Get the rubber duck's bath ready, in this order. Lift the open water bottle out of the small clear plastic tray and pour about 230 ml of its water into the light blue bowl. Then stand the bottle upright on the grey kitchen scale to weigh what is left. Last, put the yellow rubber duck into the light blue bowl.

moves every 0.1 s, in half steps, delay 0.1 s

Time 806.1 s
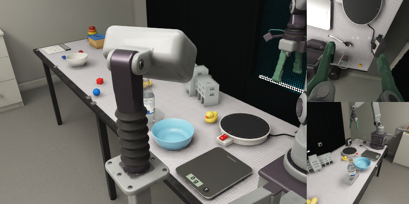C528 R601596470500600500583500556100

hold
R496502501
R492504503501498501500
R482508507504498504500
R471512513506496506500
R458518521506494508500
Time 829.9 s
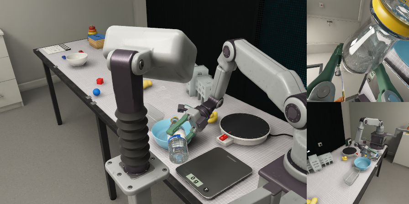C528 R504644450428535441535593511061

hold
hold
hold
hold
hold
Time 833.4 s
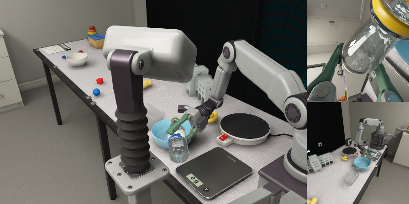C528 R505643450428533439535593508061

hold
hold
hold
hold
hold
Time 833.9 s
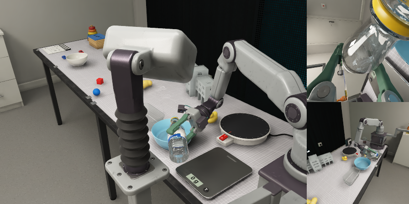C528 R505643450428533439535593508061

hold
R500500500497500500500
hold
R500498500497500500500
R499496501497500500500
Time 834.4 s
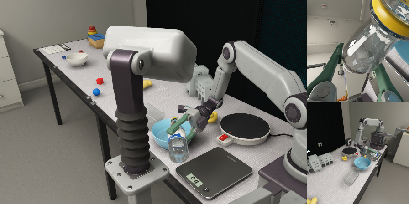C528 R505643450428532439535593507061

R500498500497500500500
R500498500497500500500
hold
R500496503499500499500
R500498500
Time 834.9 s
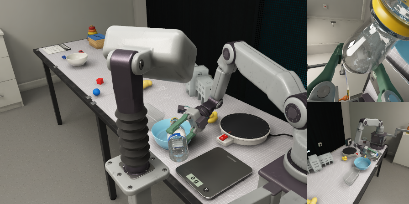C528 R504643450428531438535593505061

R500498500
hold
hold
hold
hold
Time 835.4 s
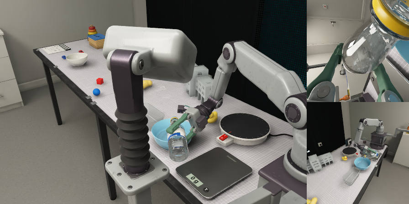C528 R504642450428531438536593504061

hold
hold
hold
hold
hold
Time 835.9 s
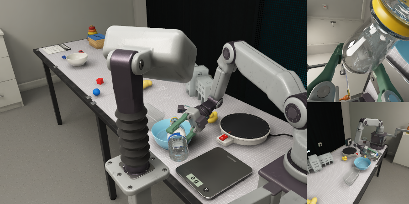C528 R504642450428531438536593504061

hold
hold
hold
hold
hold
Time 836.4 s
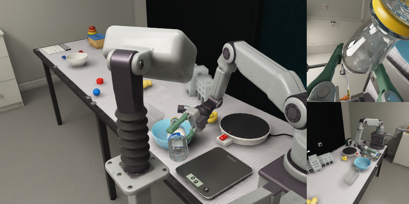C528 R504643450428531438536593504061

hold
hold
hold
hold
hold
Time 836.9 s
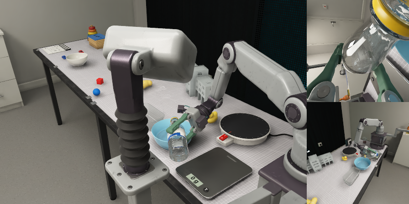C528 R504642450428531438536593504061

hold
hold
hold
hold
hold
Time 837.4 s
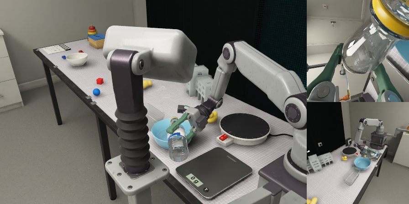C528 R504642450428531438536593504061

hold
hold
hold
hold
hold
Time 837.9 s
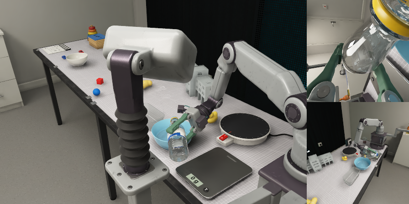C528 R504642450428531438536593504061

hold
hold
hold
hold
hold
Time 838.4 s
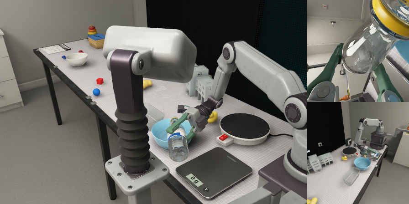C528 R504642450428531438536593504061

hold
hold
hold
hold
hold
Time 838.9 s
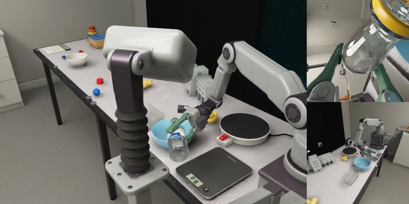C528 R504642450428531438536593504061

hold
hold
hold
hold
R500502500501500501500
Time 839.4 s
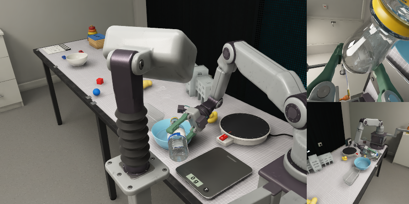C528 R504642450428531438536593504061

R500504500506500500500
R500504500508500500500
R500502500513500501500
R500504500516500501500
R501504501517500500500
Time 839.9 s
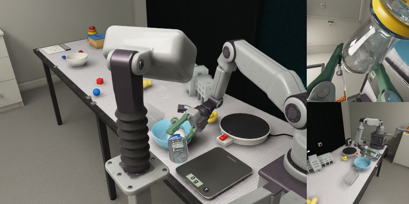C528 R504644450427535441535593512061

R500500503520500500500
R500496503520500500500
R500494506520500500500
R500494506520500500500
R500492506518500501500
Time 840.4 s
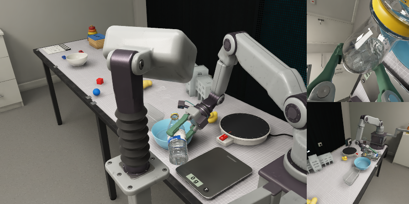C528 R504643451427545448536589527061

R500492506516500501500
R500494503511500500500
R500496503508500500500
hold
hold
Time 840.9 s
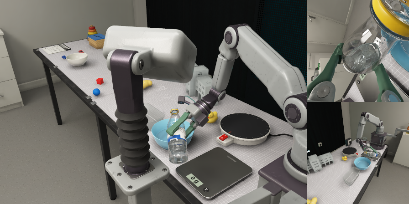C528 R504642452427551454535585539061

R500500500500500500500
hold
hold
R501500499494500500500
R500502497492500500500
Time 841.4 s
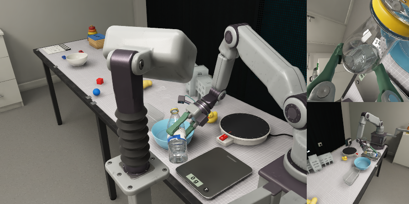C528 R504642452427552455535585540061

R500504497487500499500
R501504496483500500500
R503506494480500500500
R500506494477500500500
R500504494476500499500
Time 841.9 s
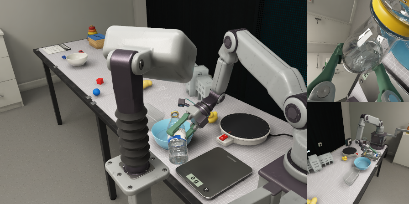C528 R505643451427544447535590527061

R501502496476500499500
R500498497480500500500
R499496499483500500500
R499494499486500500500
R500494500489500500500
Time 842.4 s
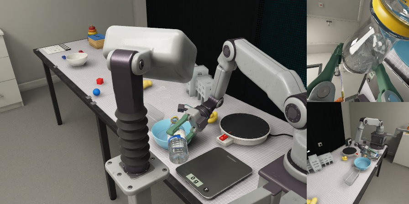C528 R504643450428534440536593509061

R500494500490500499500
R500496500492500500500
R500496500494500500500
hold
R500498500497500500500
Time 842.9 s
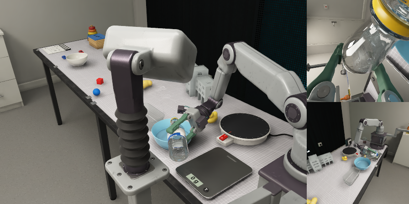C528 R504642450428530438536593503061

R500498500
hold
hold
hold
hold
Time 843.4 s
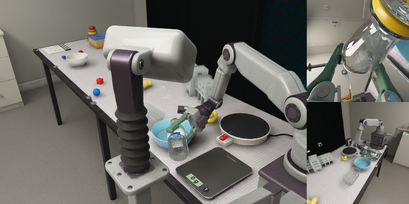C528 R504642450428529437536593502061

hold
hold
hold
hold
hold
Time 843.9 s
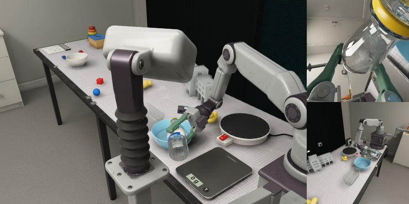C528 R504642450428529437536593502061

hold
hold
hold
R500498500
hold
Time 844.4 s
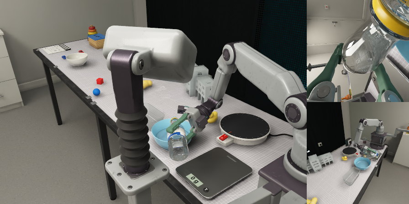C528 R504642450428529437536593502061

hold
hold
hold
hold
hold
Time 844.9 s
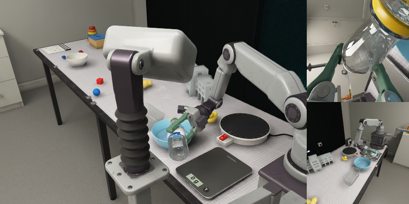C528 R504642450428529437536593502061

hold
hold
hold
hold
hold
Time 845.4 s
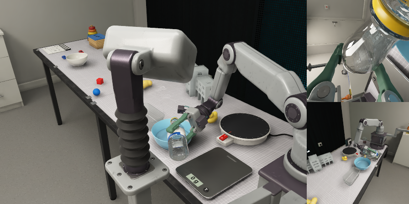C528 R504642450428529437536593502061

R500502500503500500500
R500504500506500500500
R500506500511500500500
R500506500514500500500
R500506500517500500500
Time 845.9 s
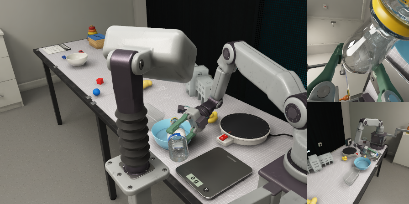C528 R504643450428533439536593508061

R500504503520500500500
R500500503521500501500
R500498503521500501500
R500496506523500500500
R500494506521500501500
